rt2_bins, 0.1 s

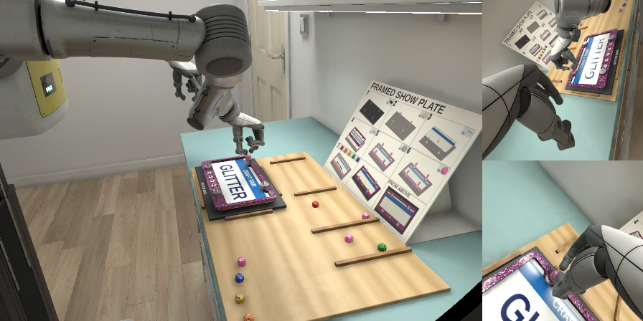R 581 182 73, 0 0 -100, 94 35 0, 0, tips 18 40 122, 19 62 124, 7 47 80, -11 44 71. L 431 387 211, 0 0 -100, -71 71 0, 18, tips 16 -27 122, 17 -75 124, 7 -47 80, -11 -43 72. Base. Camera 364 -862 500, 17 91 -39, 98 -21 -7

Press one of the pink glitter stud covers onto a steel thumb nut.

0 128 128 128 128 128 128 255 128 129 128 128 127 127 128 128 128 128 128 128 128 128 128 128 128 128 211 128 128 128 128 128 128 128 128 128 128 128 128 128 128 128
